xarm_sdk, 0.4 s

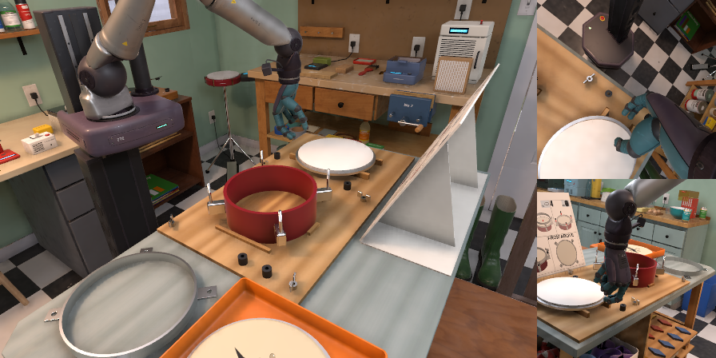R 400 382 82, 61 10 -79, -78 -14 -62, 44, tips 15 18 124, 24 76 125, 6 77 125, -10 40 66, -22 39 59. Base. Camera 1039 -318 469, -64 58 -50, 69 72 -5
arm.set_servo_cartesian([400.5, 381.8, 82.5, -141.9, -0.4, -80.3])
arm.set_gripper_position(389)
arm.move_thumb(15.1, 17.6, 124.2)
arm.move_index(23.6, 76.3, 125.2)
arm.move_middle(6.1, 76.6, 124.9)
arm.move_ring(-9.7, 40.0, 66.4)
arm.move_little(-21.7, 39.0, 59.1)
base.move(0.0, 0.0, 0.0)

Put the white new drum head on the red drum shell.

arm.set_servo_cartesian([398.2, 390.7, 69.6, -141.9, -0.2, -80.3])
arm.set_gripper_position(390)
arm.move_thumb(15.2, 17.4, 124.2)
arm.move_index(23.5, 76.2, 125.2)
arm.move_middle(6.1, 76.5, 124.7)
arm.move_ring(-9.7, 40.0, 66.6)
arm.move_little(-21.5, 39.0, 59.1)
base.move(0.1, -0.1, 0.0)
